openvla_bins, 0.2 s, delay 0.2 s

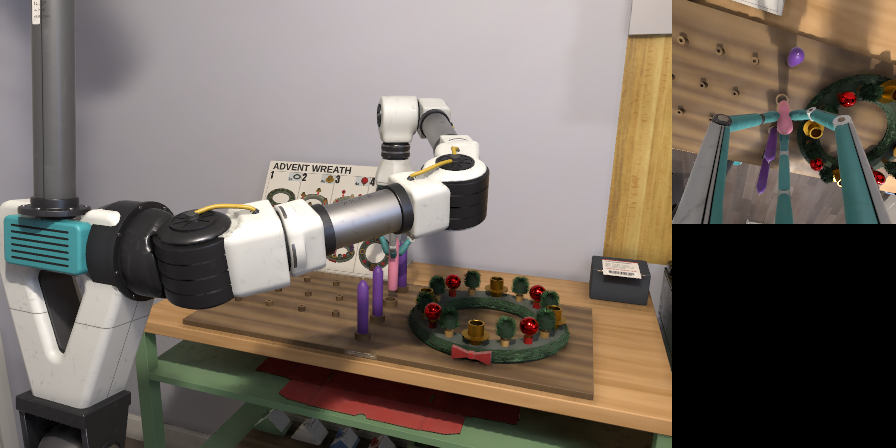R 124 59 1274, 0 97 26, 79 15 -59, 16, tips 0 -14 198, 13 8 199, -12 8 198. Base. Camera 1371, -1 -97 -25

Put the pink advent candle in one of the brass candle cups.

150 125 90 128 128 128 2 128 128 128 128 128 128 128 128 128 128 128 128
